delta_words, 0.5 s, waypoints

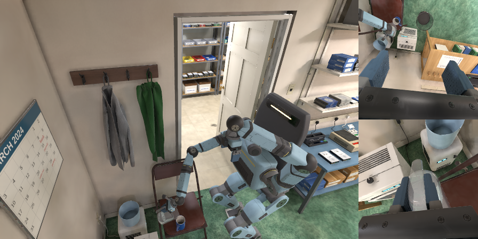R -130 1453 906, -75 66 -2, -1 1 100, 22. L 252 656 715, 0 100 0, 26 0 -96, 94. Camera 2139, 0 54 84, 100 0 0

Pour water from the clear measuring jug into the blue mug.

R right 5 down 4 near 13 cw 1 tipleft 4 close 22 L right 1 up 1
